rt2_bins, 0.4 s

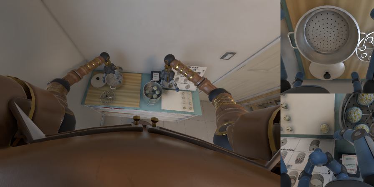R 594 -212 208, -19 -15 -97, 71 66 -24, 96, tips 0 -141 158, 35 0 179, 0 -26 113, -35 0 179. L 675 374 143, -1 0 -100, -67 -74 0, 195, tips 0 124 169, 123 0 170, 0 -124 170, -124 0 170. Base. Camera 97 7 1050, 39 4 -92, 10 -100 0

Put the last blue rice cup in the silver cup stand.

0 130 117 128 129 125 71 131 128 128 128 128 128 128 128 128 128 128 128 128 128 128 128 128 128 128 1 128 128 128 128 128 128 128 128 128 128 128 128 128 128 128
